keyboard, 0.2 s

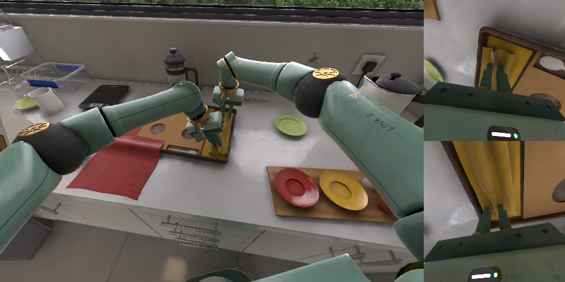R 64 423 535, 2 99 10, -98 0 21, 17. L 19 421 371, 42 91 2, -89 41 19, 11. Base. Head -12 48. Camera 455, 0 74 67, 100 0 0

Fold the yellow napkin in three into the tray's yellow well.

R> z3 L> d1 r1 j1 z4
